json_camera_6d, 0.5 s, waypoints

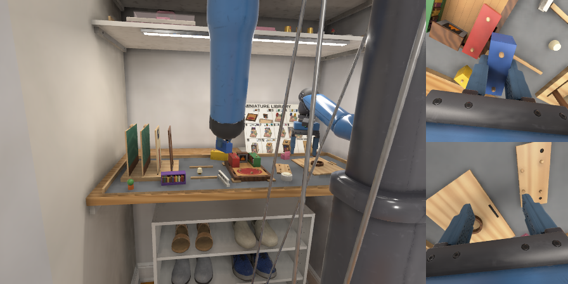R 376 39 934, -2 98 21, -97 -7 22, 75. L 46 8 944, -3 98 22, -87 8 -48, 29. Base. Camera 328, 2 -98 -22
{"right": {"position": [0.376, 0.039, 0.934], "rotation": [-0.228, 0.204, -0.952, -0.973, -0.067, 0.219], "gripper": 0.075}, "left": {"position": [0.046, 0.008, 0.944], "rotation": [0.490, 0.203, -0.848, -0.871, 0.083, -0.484], "gripper": 0.029}, "base": [0.000, 0.000, 0.000]}

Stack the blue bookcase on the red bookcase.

{"right": {"position": [0.376, 0.039, 0.934], "rotation": [-0.228, 0.205, -0.952, -0.974, -0.067, 0.218], "gripper": 0.075}, "left": {"position": [0.068, 0.005, 0.936], "rotation": [0.182, 0.220, -0.958, -0.983, 0.012, -0.184], "gripper": 0.025}, "base": [0.000, 0.000, 0.000]}
